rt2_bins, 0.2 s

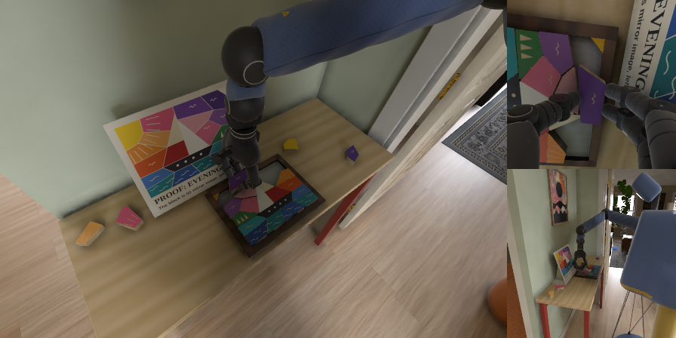R 637 -22 58, 4 1 -100, 91 41 4, 30, tips 0 -26 177, 15 26 179, -15 25 178. Base. Camera 249 84 629, 57 -21 -80, -26 -96 7

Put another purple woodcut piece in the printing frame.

0 127 128 126 128 129 128 230 128 128 128 128 128 128 128 128 128 128 128 128
